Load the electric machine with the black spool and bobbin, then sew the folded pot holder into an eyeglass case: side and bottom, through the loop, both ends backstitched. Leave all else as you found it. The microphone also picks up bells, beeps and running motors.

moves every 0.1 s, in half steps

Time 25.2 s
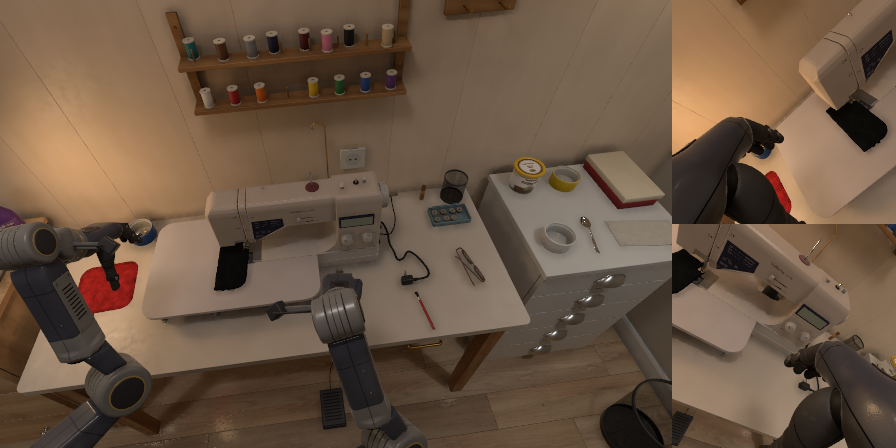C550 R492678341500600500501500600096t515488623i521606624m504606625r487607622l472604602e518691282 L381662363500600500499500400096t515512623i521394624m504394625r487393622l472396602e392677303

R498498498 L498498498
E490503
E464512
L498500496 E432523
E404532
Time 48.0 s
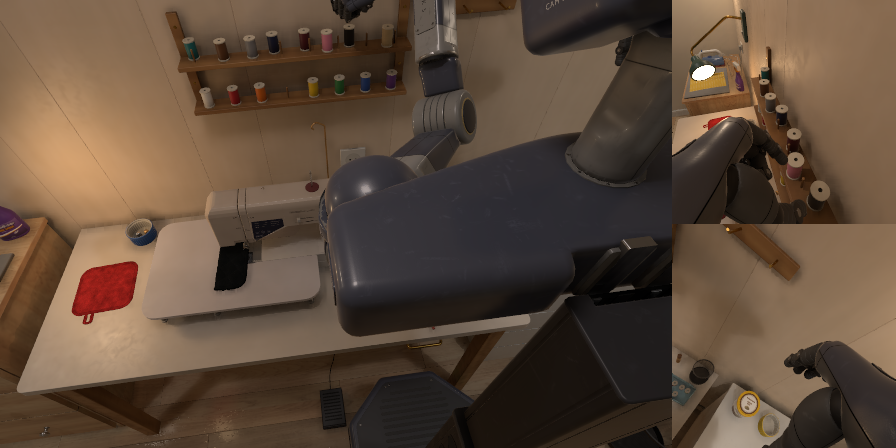C550 R632593443500600500487500599096t515488623i521606624m504606625r487607622l472604602e666606388 L504581472493579561599500511026t515482625i515425625m506456575r490460566l478461560e543598390

hold
L498504502
L497510505
L495516511
L495518513
L497522516
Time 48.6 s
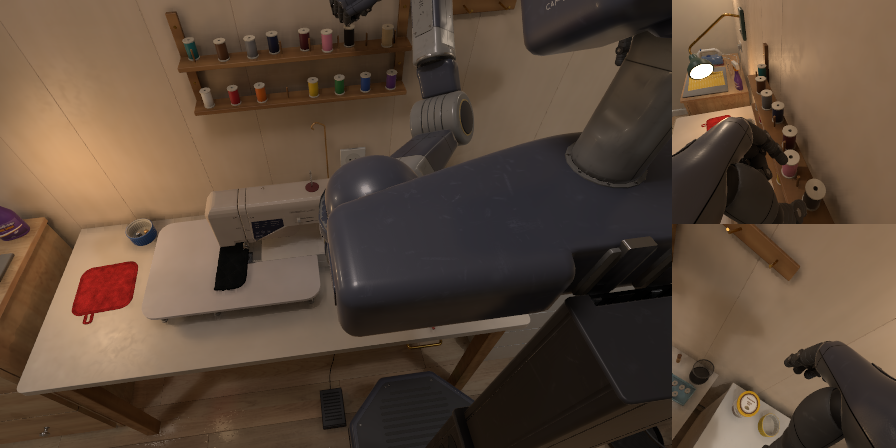C550 R632593443500600500487500599096t515488623i521606624m504606625r487607622l472604602e666606388 L504585475493579561599500511026t515482625i515425625m506456575r490460566l478461560e542599390

L498528518
L498530518
L496530520
L494526517
L495524515
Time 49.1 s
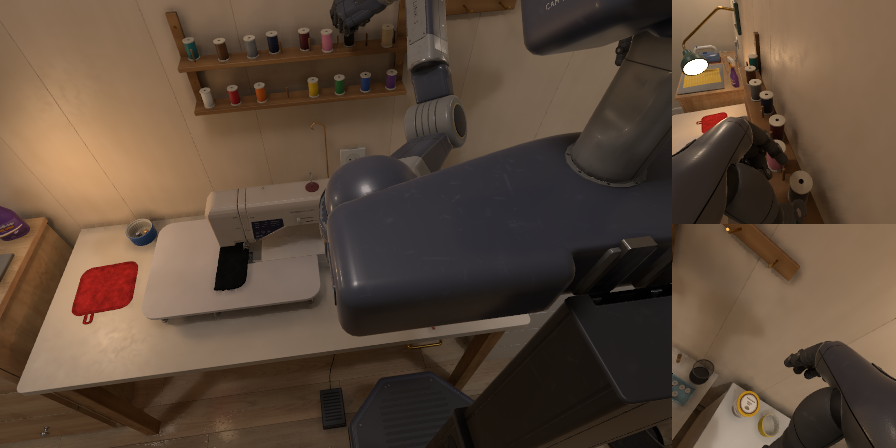C550 R632593443500600500487500599096t515488623i521606624m504606625r487607622l472604602e666606388 L504593481493579561599500511026t515482625i515425625m506456575r490460566l478461560e540602391

L495520513502500500500
L495518511
L497510505
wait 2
L497498495
hold
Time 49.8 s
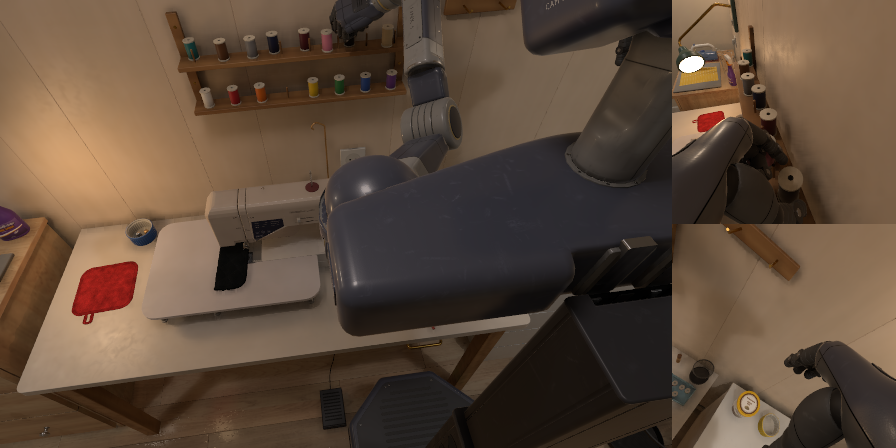C550 R632593443500600500487500599096t515488623i521606624m504606625r487607622l472604602e666606388 L503597484493579561599500511026t515482625i515425625m506456575r490460566l478461560e539603391

Lt500495500i500505500
hold
Lt500495500i500505500
Lt500495500i500505500
Lt499495500i499505500
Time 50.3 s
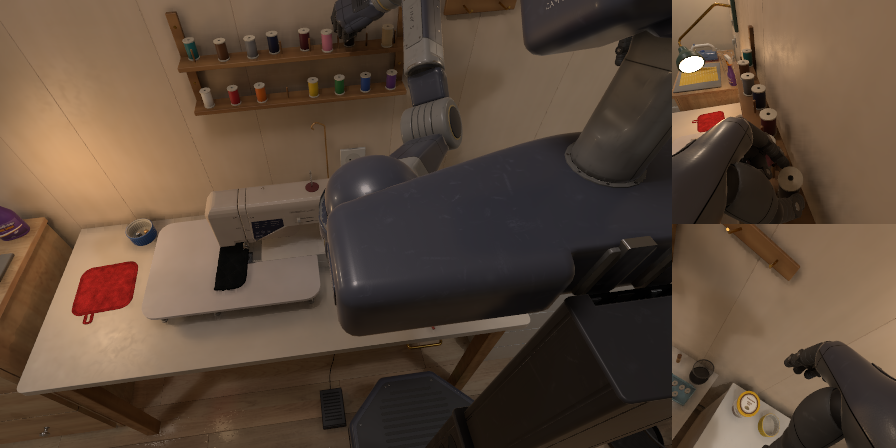C550 R632593443500600500487500599096t515488623i521606624m504606625r487607622l472604602e666606388 L503597484493579561599500511016t515475625i516431626m506456575r490460566l478461560e539603391

Lt499495500i499505500
Lt500495500i500506500
Lt500498499i500503499
Lt501492498i502508498m500500498r500500498l501500498
Lt501487496i502513496m500500497r500500497l501500497
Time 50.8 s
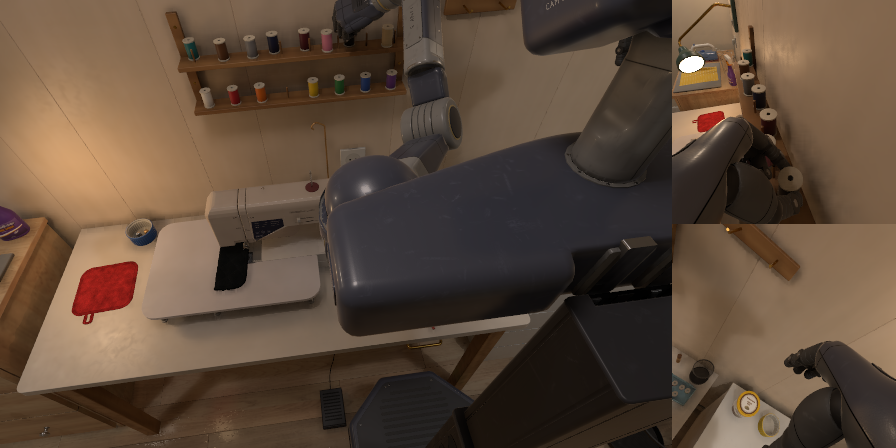C550 R632593443500600500487500599096t515488623i521606624m504606625r487607622l472604602e666606388 L503597484493579561599500511012t515473625i516435626m506456573r490460565l479461559e539603391

Lt501485496i502514496m500500497r500500497
Lt502485496i502515496m500500497r500500497l501500497
Lm500500497r500500497
Lm500500497r500500497l501500498
Lt501485496m500500497r500500497l500500498
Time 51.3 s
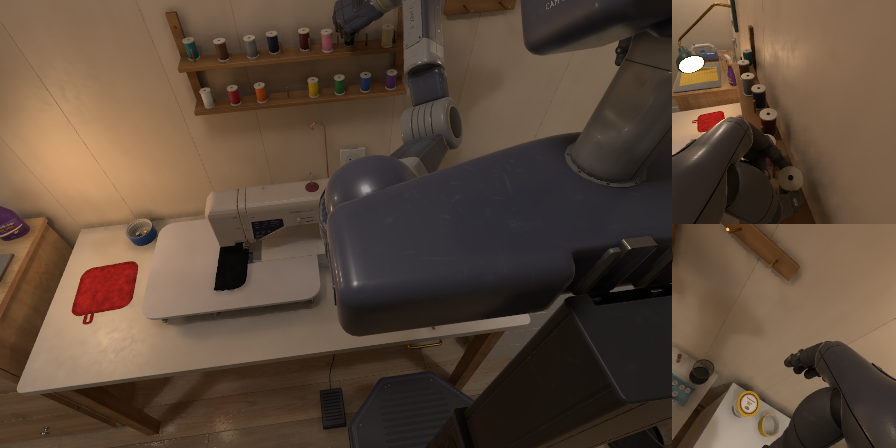C550 R632593443500600500487500599096t515488623i521606624m504606625r487607622l472604602e666606388 L503597484493579561599500511011t515472624i516435626m506456569r490460561l479461555e539603391

L497494495
L497480495m500500497r500499497l500500498
L497468493
L498468489t502485496m500500497l500499498
L500472482
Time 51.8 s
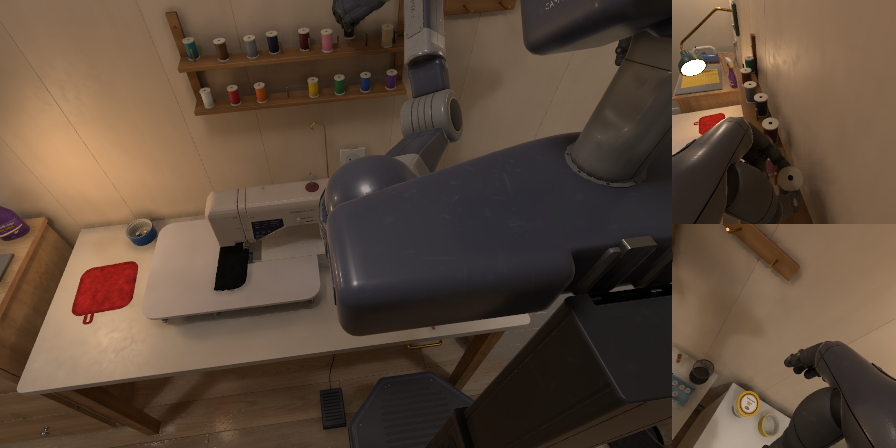C550 R632593443500600500487500599096t515488623i521606624m504606625r487607622l472604602e666606388 L503591483493579561599500511011t515472624i516435626m507456564r490460557l479460552e538600392

L501476469m500499498r500499499l500499499
L500478461
L502484455e523510487
L500492451500502500500r499498499l500499499
L495500448500506500500
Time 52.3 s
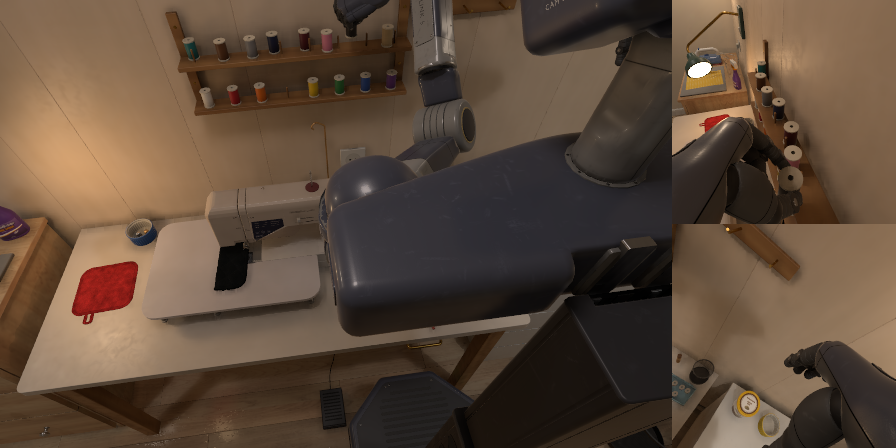C550 R632593443500600500487500599096t515488623i521606624m504606625r487607622l472604602e666606388 L504587472494578562600500510012t515472624i516435626m507455563r490458556l478459551e544603389

L491508449500508500500
L487514448498510500500
L481518445498512500500
L476522442500512500500
L472526441500512500500
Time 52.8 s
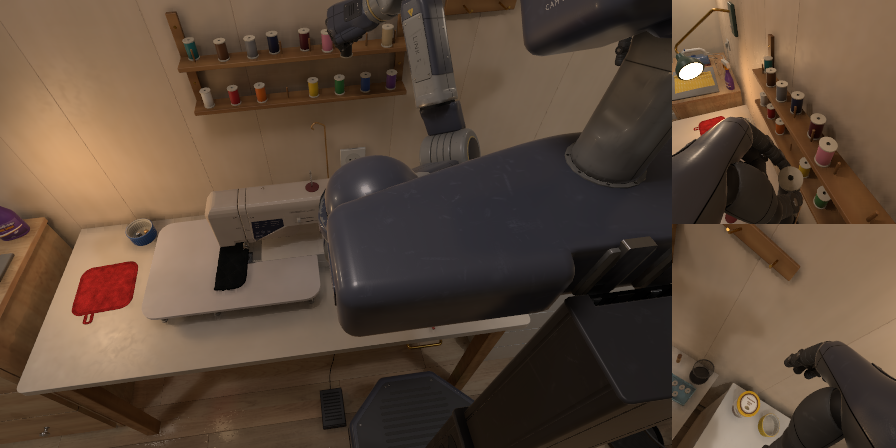C550 R632593443500600500487500599096t515488623i521606624m504606625r487607622l472604602e666606388 L500592457501578562600500499012t515472624i516435626m507455563r490457556l478458551e548614384

L472530443500512502500
L470532448500514502500
L469534452500514500500
L467536456498514500500
L462538457498514500500e497528487
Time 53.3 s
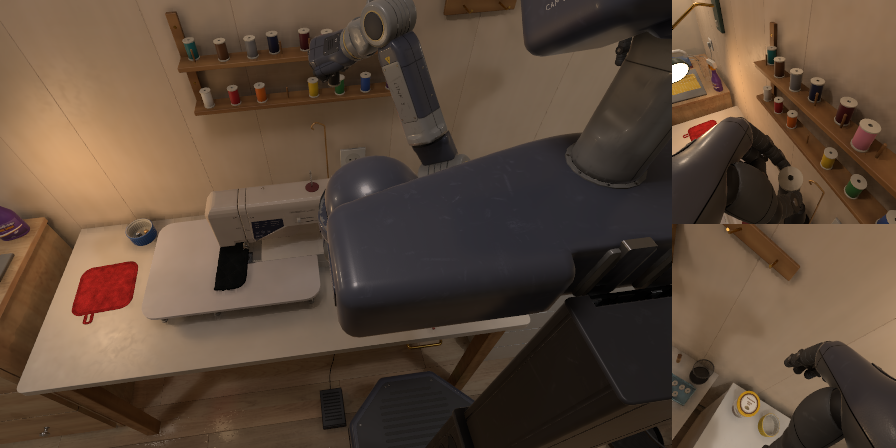C550 R632593443500600500487500599096t515488623i521606624m504606625r487607622l472604602e666606388 L493601444508579561599501485012t515472624i516435626m507455563r490457556l478458551e547626380

L460540458500514500500
L461544461500516500500
L461548465500516500500
L462550469500514500500
L463552471500512500500
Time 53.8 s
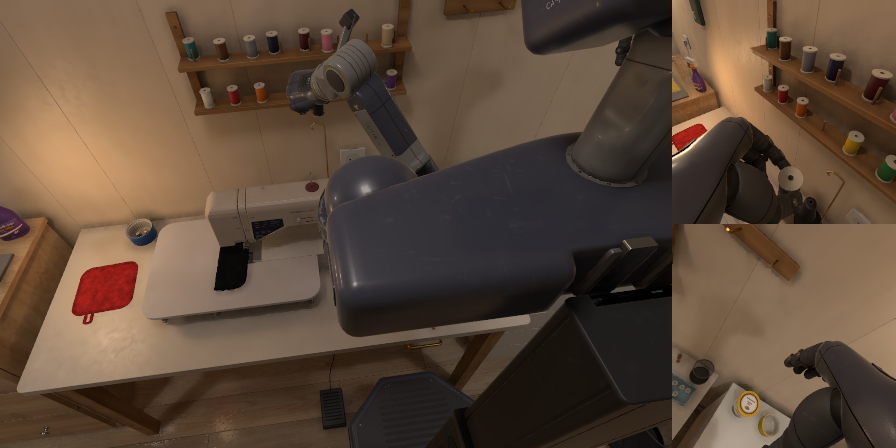C550 R632593443500600500487500599096t515488623i521606624m504606625r487607622l472604602e666606388 L484613436516579560596501472012t515472624i516435626m507455563r490457556l478458551e544635376

L468550477498512500500
L471548481498514498500
L477546485500512498500
L482544488500510500500
L486540491
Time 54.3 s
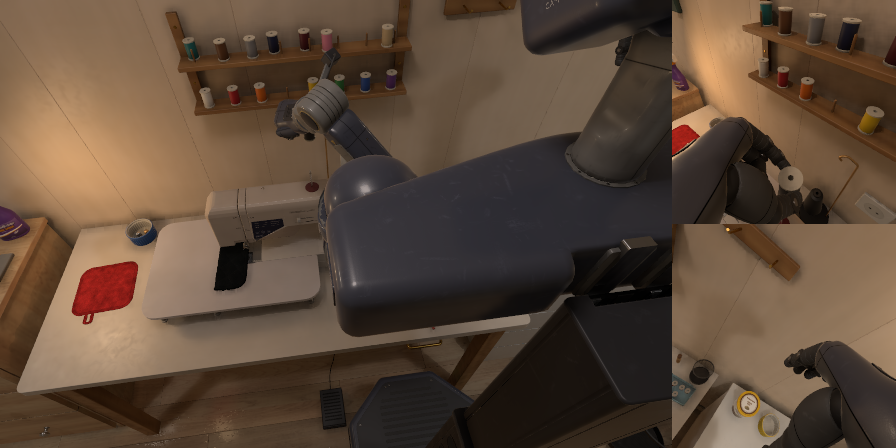C550 R632593443500600500487500599096t515488623i521606624m504606625r487607622l472604602e666606388 L477628431524579557592500461012t515472624i516435626m507455563r490457556l478458551e539643372

L487538493
L489540494
L489540494e500524471
L493538494e502522472
L495536495e498524471
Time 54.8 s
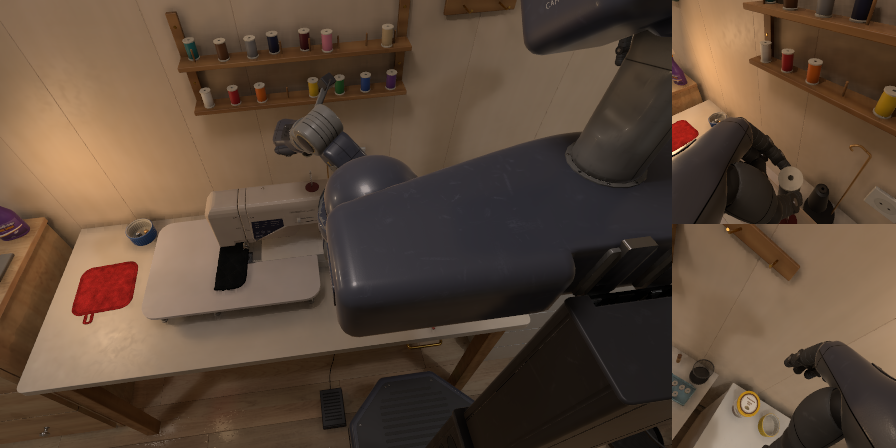C550 R632593443500600500487500599096t515488623i521606624m504606625r487607622l472604602e666606388 L475639430524579557592500461012t515472624i516435626m507455563r490457556l478458551e538651365

L495536495e496524471
L495530495t503485496e495520474
L497516497e497510485
Le501502496
L498500498
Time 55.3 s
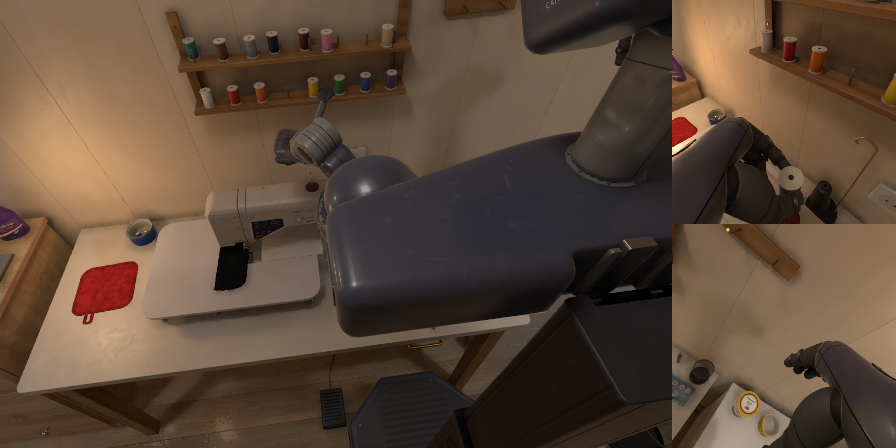C550 R632593443500600500487500599096t515488623i521606624m504606625r487607622l472604602e666606388 L475644430524579557592500461012t516472624i516435626m507455563r490457556l478458551e537655359

hold
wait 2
L498502498502502500500
L500508498
L500510498500500500500
L502510498
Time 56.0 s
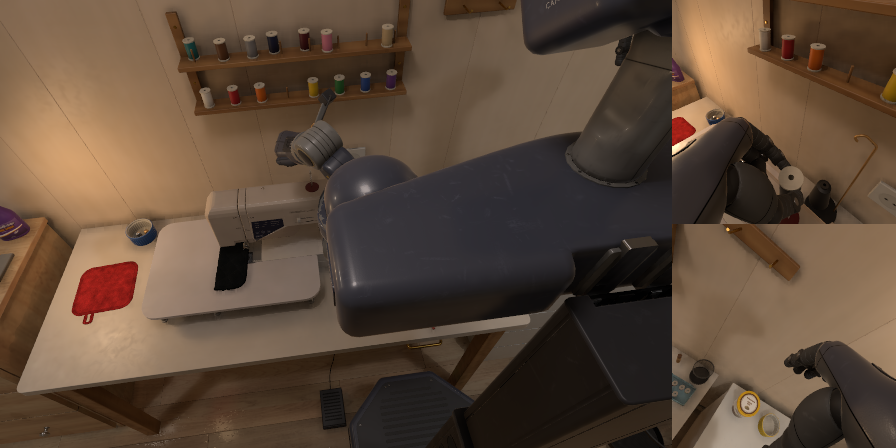C550 R632593443500600500487500599096t515488623i521606624m504606625r487607622l472604602e666606388 L475645430524579557592501460012t516472624i516435626m507455563r490457556l478458551e537656358

L502510498
L502510498
L500510500
L500510500
L498512498
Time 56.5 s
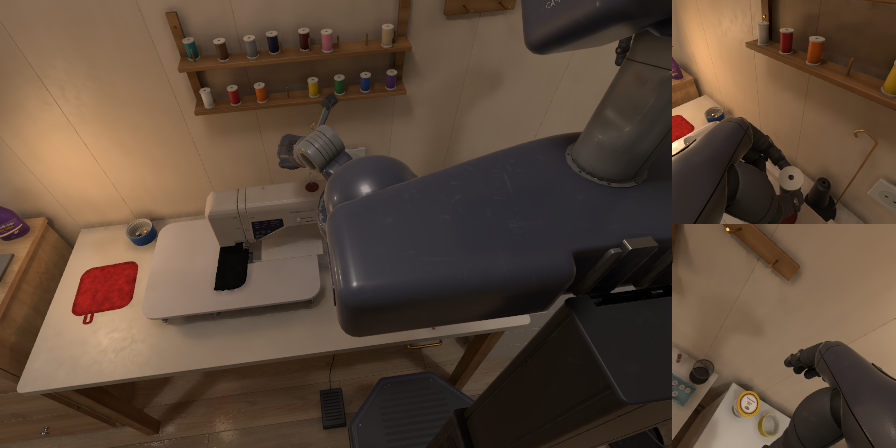C550 R632593443500600500487500599096t515488623i521606624m504606625r487607622l472604602e666606388 L476648431524579557592500460012t516472624i516435626m507455563r490457556l478458551e537657355

L499512496
L498510498
L498508500
L498510498
L498510498t501485496
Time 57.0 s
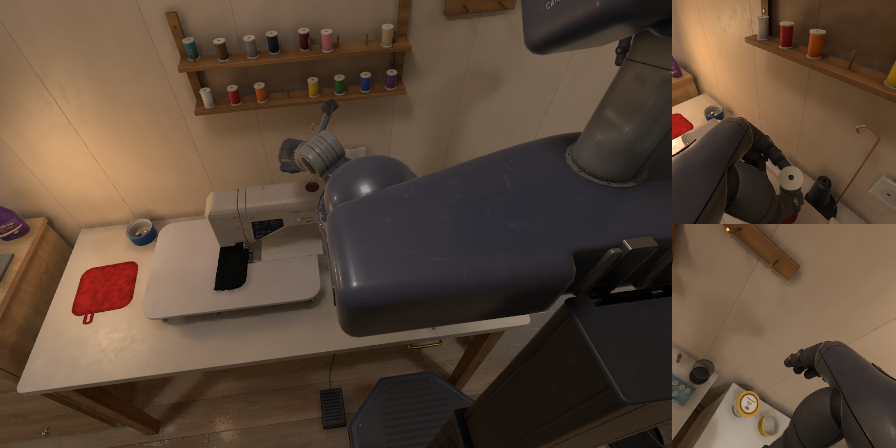C550 R632593443500600500487500599096t515488623i521606624m504606625r487607622l472604602e666606388 L476651431524579557592501461012t516472624i516435626m507455563r490457556l478458551e536659352

L498510498
L499510496
L497498497
hold
L498500500
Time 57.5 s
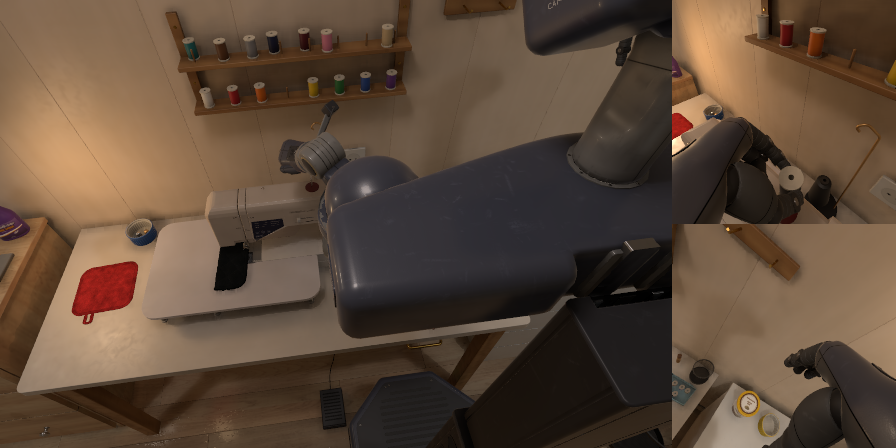C550 R632593443500600500487500599096t515488623i521606624m504606625r487607622l472604602e666606388 L476652431524579557592501460012t516472624i516435626m507455563r490457556l478458551e536659351

hold
hold
hold
hold
L497498497
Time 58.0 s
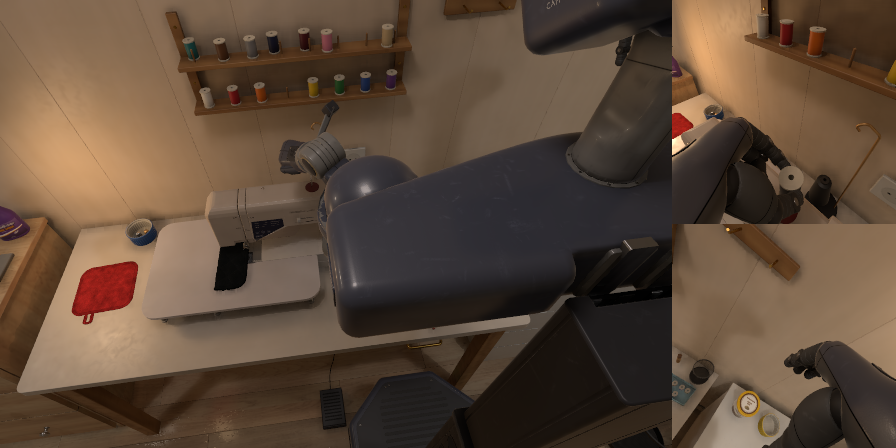C550 R632593443500600500487500599096t515488623i521606624m504606625r487607622l472604602e666606388 L476652431524579557592501460012t516472624i516435626m507455563r490457556l478458551e536660351

L497496497t500485496i502515495
L495496495
hold
L497502495
L499504496
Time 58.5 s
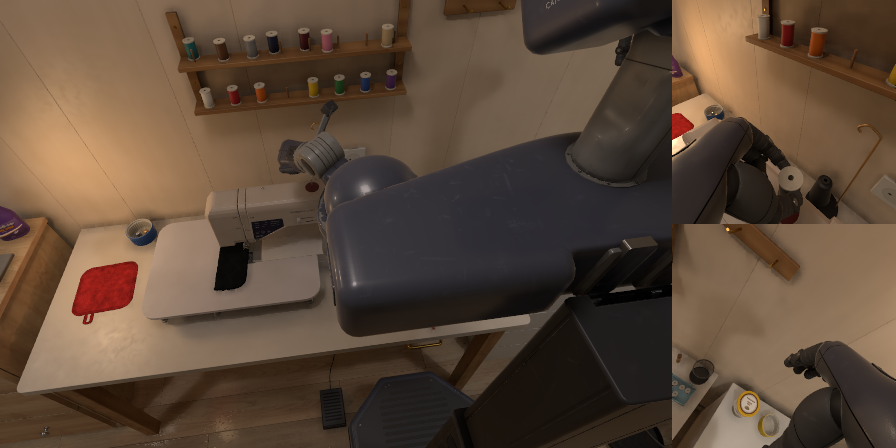C550 R632593443500600500487500599096t515488623i521606624m504606625r487607622l472604602e666606388 L476652430524579557592501461012t515472624i516435625m507455563r490457556l478458551e536659351

L500506498
L498506498
L498500498
hold
hold
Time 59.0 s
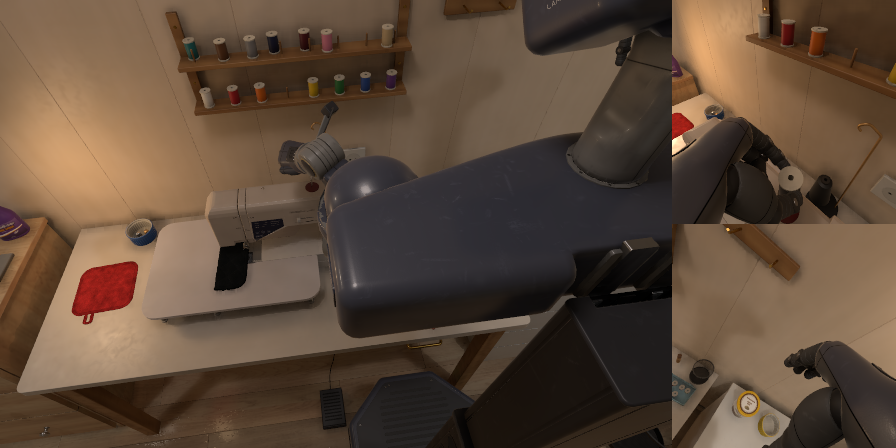C550 R632593443500600500487500599096t515488623i521606624m504606625r487607622l472604602e666606388 L476652430524579557592501461012t515472624i516435625m507455563r490457556l478458551e536660351

hold
hold
hold
hold
Lt502477493i503522492l500500501
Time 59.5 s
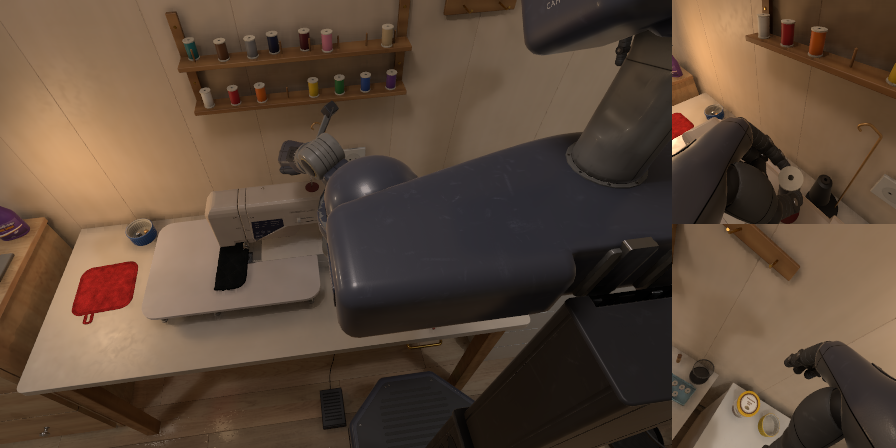C550 R632593443500600500487500599096t515488623i521606624m504606625r487607622l472604602e666606388 L476652430524579557592501460012t516472624i516435625m507455563r490457556l478458551e536660351

L498502498t502472490i504527489
Lt503471489i505528488
Ll501500500
L497500497
L497502497
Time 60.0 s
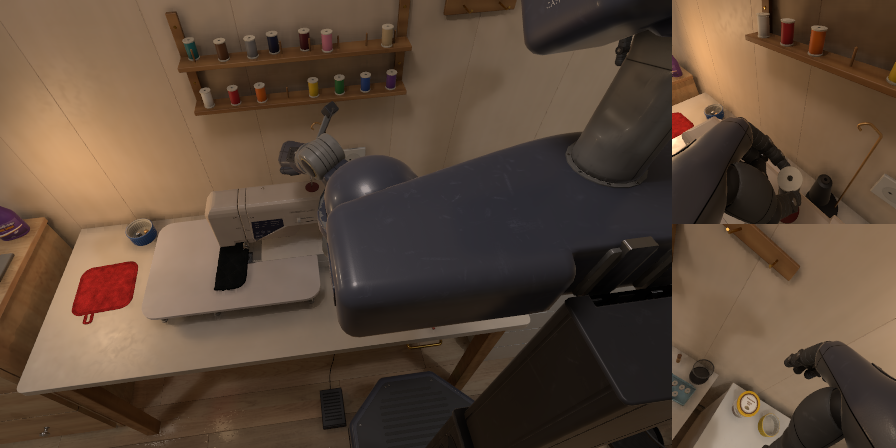C550 R632593443500600500487500599096t515488623i521606624m504606625r487607622l472604602e666606388 L476652430524579557592501461011t514471624i515436625m507455563r490457556l478458551e536660351

L498504498
hold
L498502498
L498504498
hold
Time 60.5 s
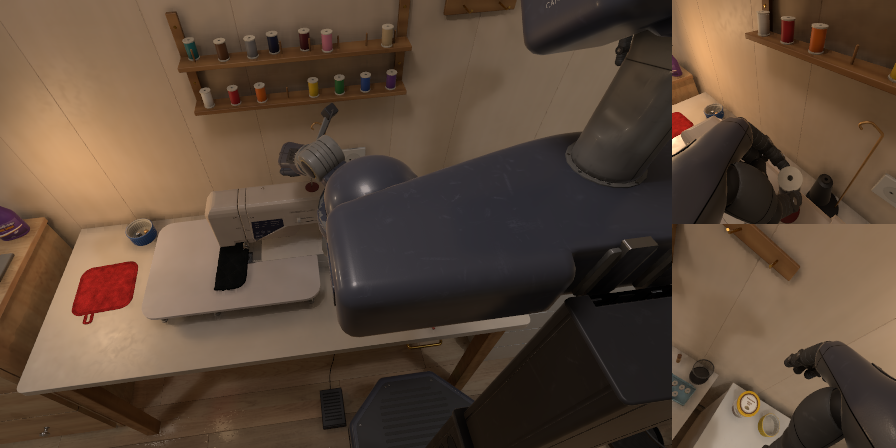C550 R632593443500600500487500599096t515488623i521606624m504606625r487607622l472604602e666606388 L476654430524579557592501461011t515471624i515436625m507455563r490457556l478458551e536660350

L499502496
L499502496
L498504498
hold
L499502496
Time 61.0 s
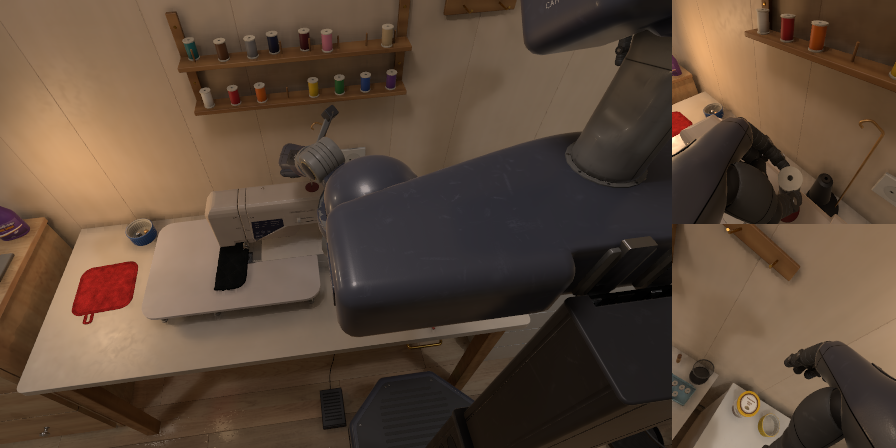C550 R632593443500600500487500599096t515488623i521606624m504606625r487607622l472604602e666606388 L476654430524579557592501460011t515471624i515436625m507455563r490457556l478458551e535661349

L499504496
hold
L497504497
hold
L499502496
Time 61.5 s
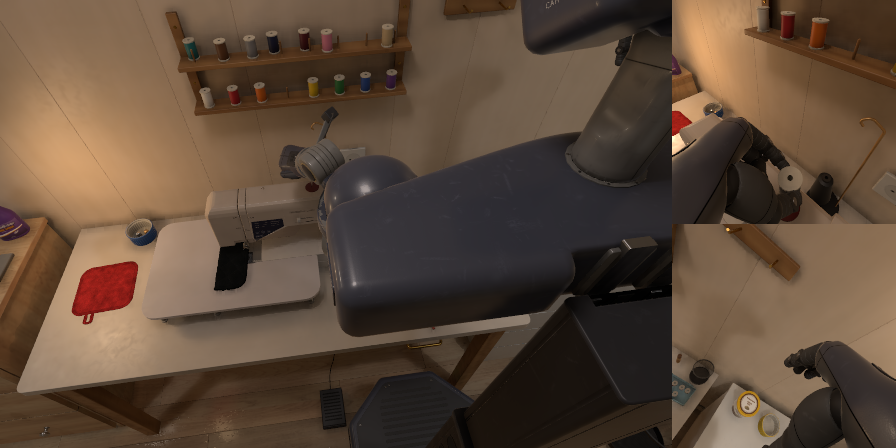C550 R632593443500600500487500599096t515488623i521606624m504606625r487607622l472604602e666606388 L476655430524579557592500460011t515471624i515436625m507455563r490457556l478458551e535661348

L499502496
L498502498
L498504498
hold
L499502496
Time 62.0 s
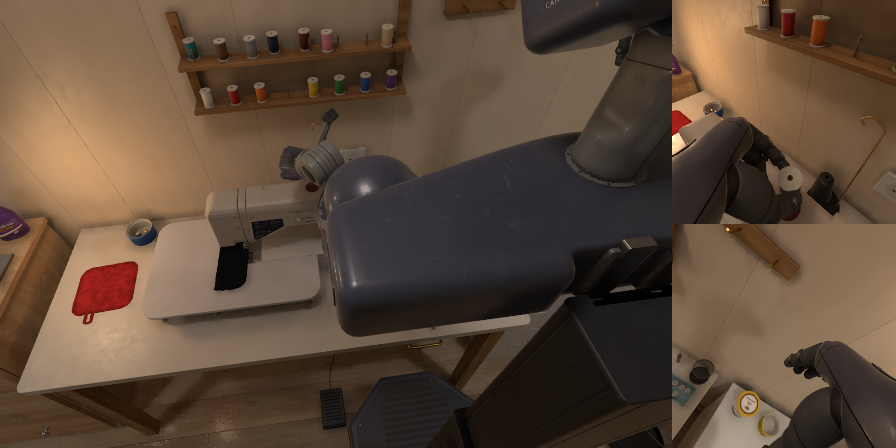C550 R632593443500600500487500599096t515488623i521606624m504606625r487607622l472604602e666606388 L476656430524579557592501461011t515471624i515436625m507455563r490457556l478458551e535662347

L499502496
L498502498
L498504498
hold
L499502496
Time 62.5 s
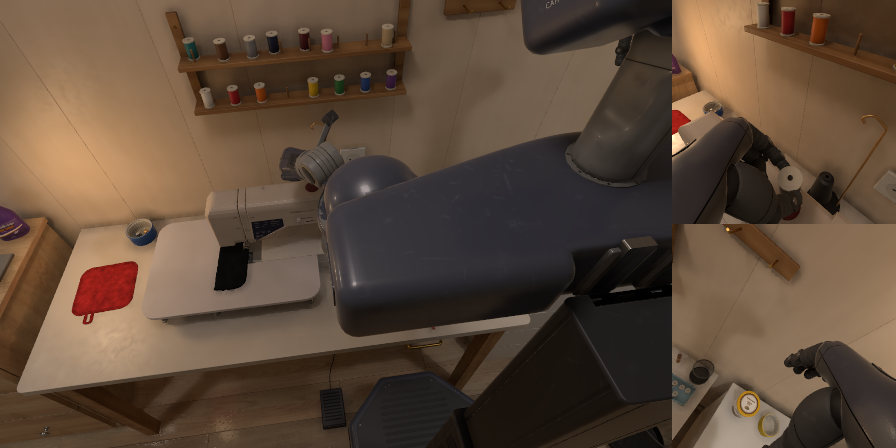C550 R632593443500600500487500599096t515488623i521606624m504606625r487607622l472604602e666606388 L476657430524579557592501460011t515471624i515436625m507455563r490457556l478458551e535662346

L499502496
L499504496
hold
hold
L499502496
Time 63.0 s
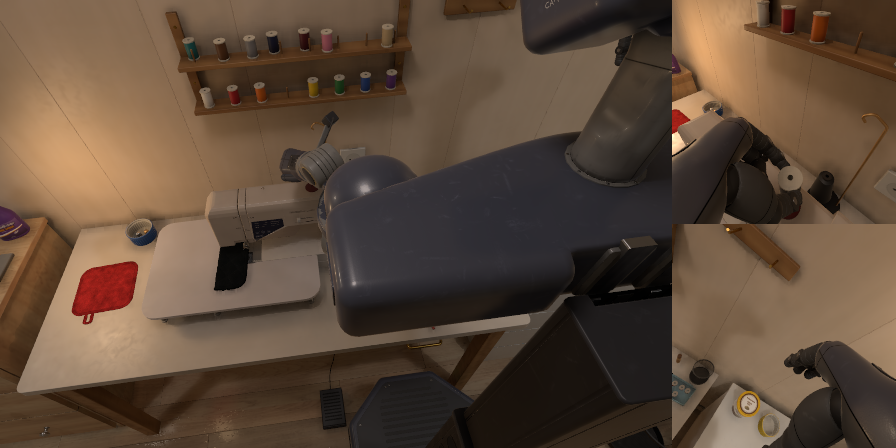C550 R632593443500600500487500599096t515488623i521606624m504606625r487607622l472604602e666606388 L476658430524579557592501460011t515471624i515436625m507455563r490457556l478458551e534663345

hold
hold
hold
L498502498
hold
hold
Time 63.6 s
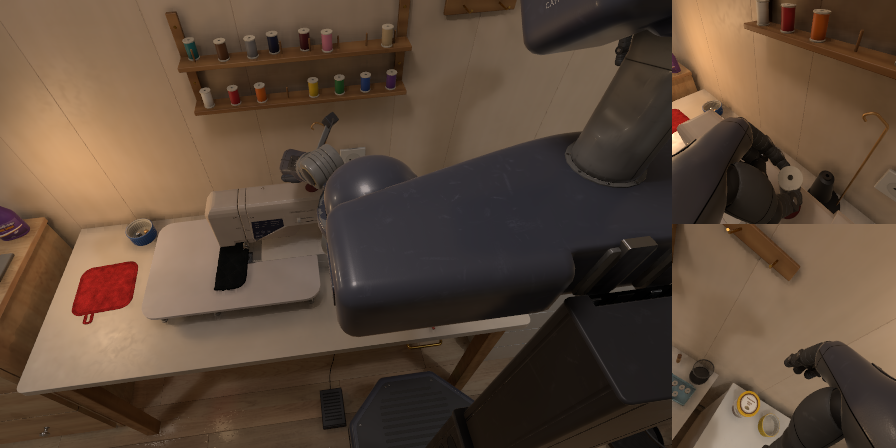C550 R632593443500600500487500599096t515488623i521606624m504606625r487607622l472604602e666606388 L476659430524579557592501460011t515471624i515436625m507455563r490457556l478458551e534663345

L499500496
L499502496
hold
L499502496
L499502496
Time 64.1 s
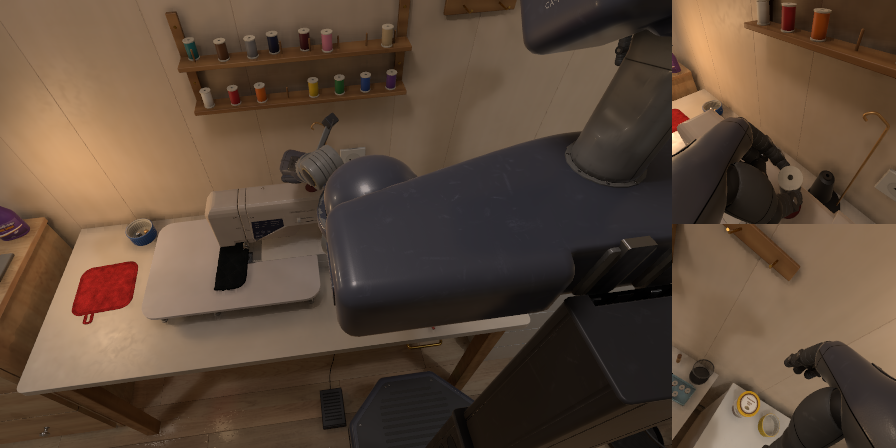C550 R632593443500600500487500599096t515488623i521606624m504606625r487607622l472604602e666606388 L476659430524579557592501461011t515471624i515436625m507455563r490457556l478458551e534663344

hold
L499502496
hold
L499502496
hold
L499502496
hold
L499502496
hold
L499502496
hold
L499502496
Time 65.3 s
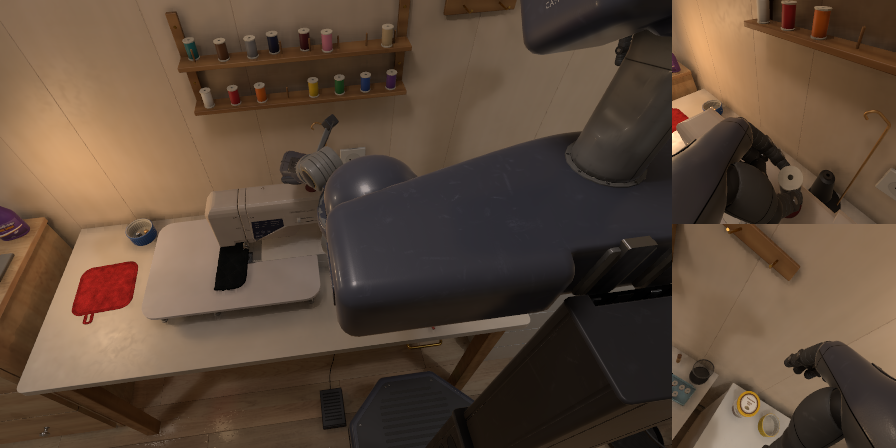C550 R632593443500600500487500599096t515488623i521606624m504606625r487607622l472604602e666606388 L476660430524579557592501461011t516471624i515436625m507455563r490457556l478458551e534663343

L499504496
hold
hold
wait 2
L499502496
hold
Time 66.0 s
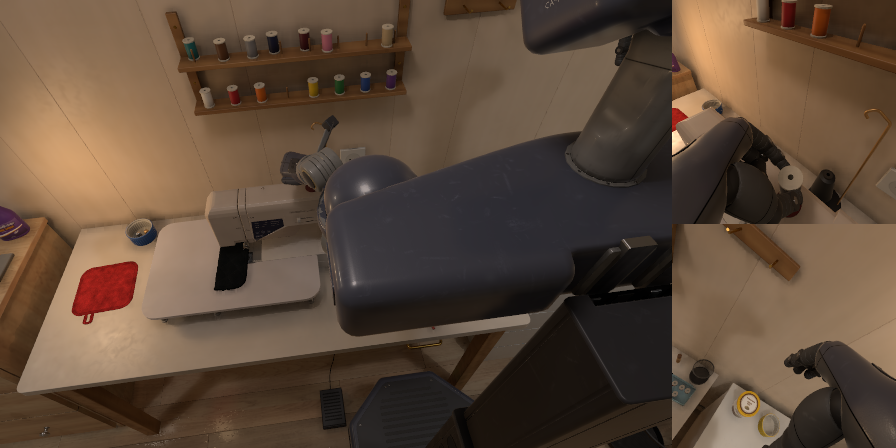C550 R632593443500600500487500599096t515488623i521606624m504606625r487607622l472604602e666606388 L476660430524579557592501460011t516471624i515435625m507455563r490457556l478458551e533664343

L499502496
L499502496
hold
L499502496
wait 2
L499502496
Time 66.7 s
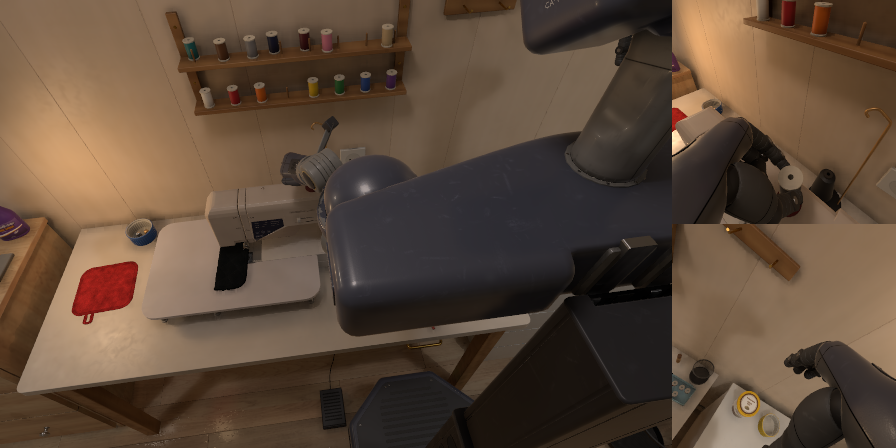C550 R632593443500600500487500599096t515488623i521606624m504606625r487607622l472604602e666606388 L476661430524579557592501460011t516471624i515435625m507455563r490457556l478458551e533664342

hold
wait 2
L499502496
hold
hold
L499502496
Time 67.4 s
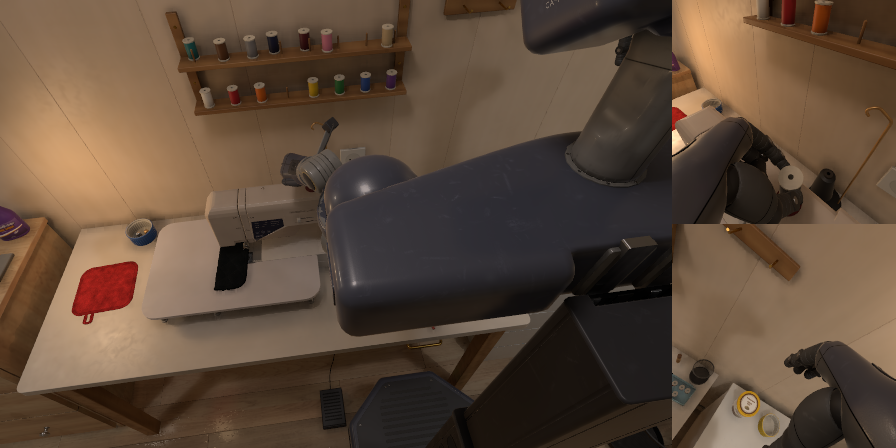C550 R632593443500600500487500599096t515488623i521606624m504606625r487607622l472604602e666606388 L476662430524579557592501461011t516471624i515435625m507455563r490457556l478458551e533664342

hold
hold
hold
L499502496
hold
L499502496
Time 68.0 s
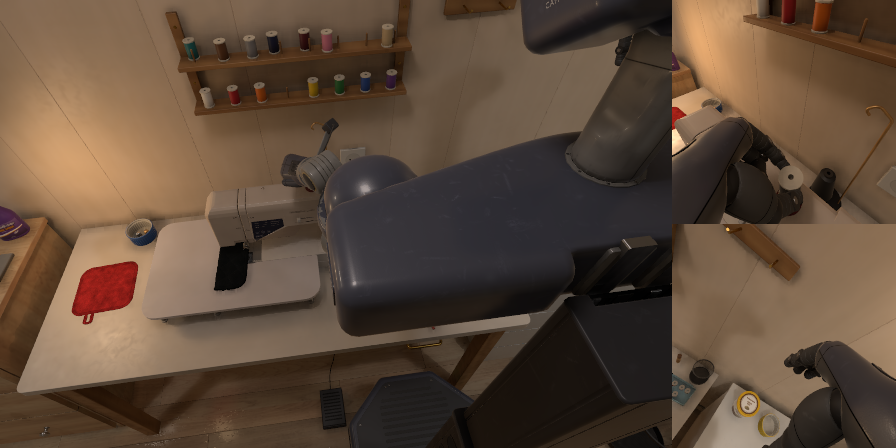C550 R632593443500600500487500599096t515488623i521606624m504606625r487607622l472604602e666606388 L476662430524579557592501461011t516471624i515435625m507455563r490457556l478458551e533664341

hold
hold
L499502496
hold
Lt501472490
L499502496
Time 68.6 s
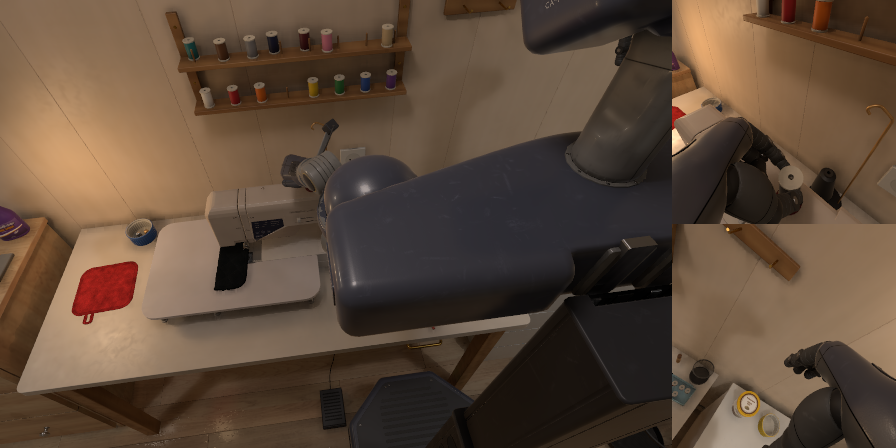C550 R632593443500600500487500599096t515488623i521606624m504606625r487607622l472604602e666606388 L476663430524579557592501461011t516471624i515435625m507455563r490457556l478458551e533664341

hold
hold
L499500496
L499502496
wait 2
L499500496
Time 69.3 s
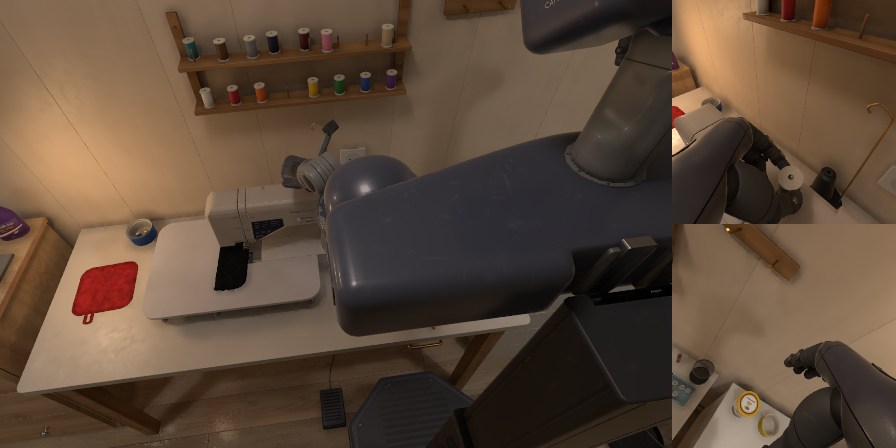C550 R632593443500600500487500599096t515488623i521606624m504606625r487607622l472604602e666606388 L476663430524579557592500460011t516471624i515435625m507455563r490457556l478458551e532665340

L499502496
hold
hold
L499500496
L499502496
hold
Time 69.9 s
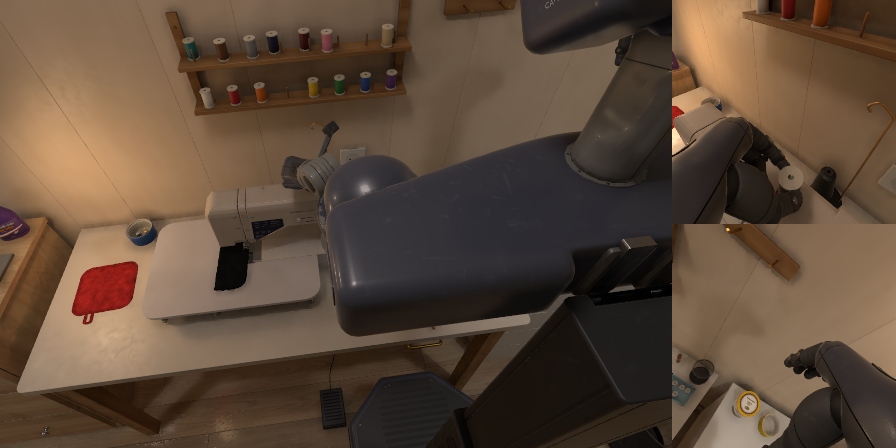C550 R632593443500600500487500599096t515488623i521606624m504606625r487607622l472604602e666606388 L476664430524579557592501460011t516471624i515436625m507455563r490457556l478458551e532665340

hold
L499502496
hold
L499502496
hold
L499502496
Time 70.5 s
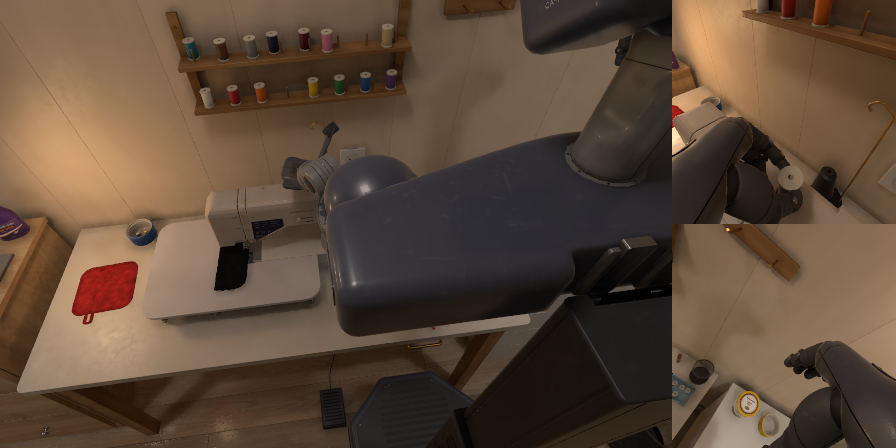C550 R632593443500600500487500599096t515488623i521606624m504606625r487607622l472604602e666606388 L476664430524579557592501461011t516471624i515436625m507455563r490457556l478458551e532665339

L499502496
L499504496
hold
L499502496
L499502496
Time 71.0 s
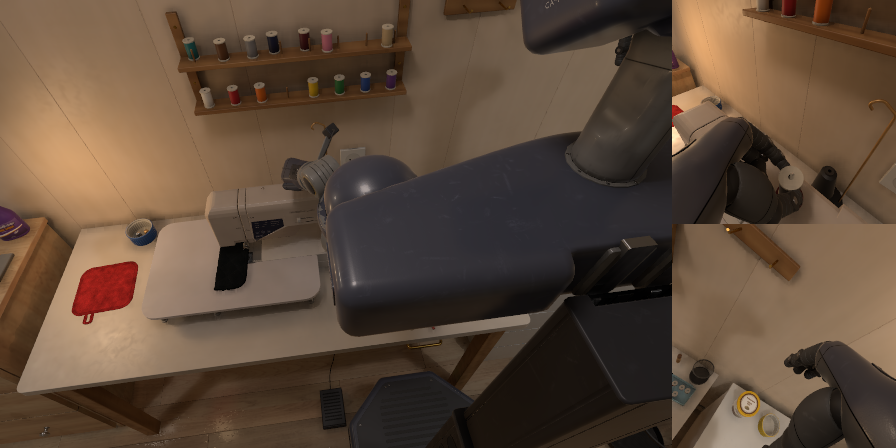C550 R632593443500600500487500599096t515488623i521606624m504606625r487607622l472604602e666606388 L476665430524579557592501461011t516471625i515436625m507455563r490457556l478458551e532665339

hold
L499502496
hold
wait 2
L499502496
L499504496
